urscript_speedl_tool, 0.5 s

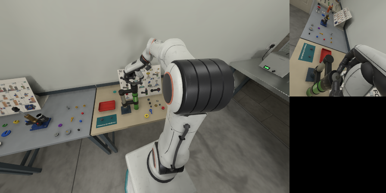R -82 465 549, 0 100 1, -98 0 18, 13, tips 24 40 155, 25 88 157, 9 61 96, -14 57 86, -30 57 77. Base. Head -23 48. Camera 1521, 0 74 67, 100 0 0

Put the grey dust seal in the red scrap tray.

speedl(in_tool([0.001, -0.001, -0.050, 0.00, 0.00, 0.00]), a=5)
rq_move(255)
set_thumb([0.000, 0.000, 0.000])
set_index([0.000, 0.000, 0.000])
set_middle([0.000, 0.001, -0.002])
set_ring([-0.001, 0.002, -0.002])
set_little([0.000, 0.001, -0.002])
set_base([0.000, 0.000, 0.000])
set_head([0.00, 0.00])
